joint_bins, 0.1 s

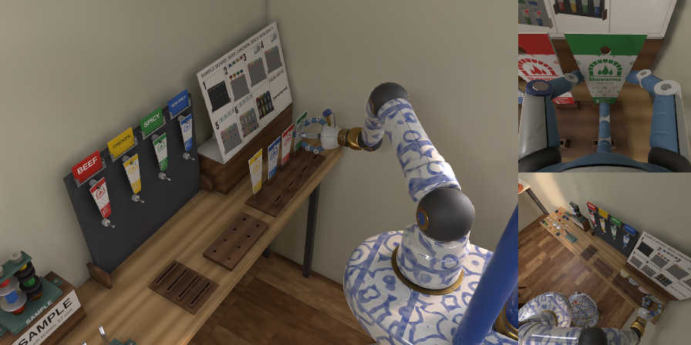R joints 47 72 -12 80 -58 -65 152, 591 -439 103, 95 -4 -30, -18 -86 -48, 65, tips 0 -41 146, 36 22 146, -33 19 146. Torso joints 593. Base. Camera 38 791 1088, 39 -65 -65, -86 -51 0

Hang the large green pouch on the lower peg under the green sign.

128 128 128 128 128 128 128 115 128 127 128 128 128 128 128 128 128 128 128 128 128
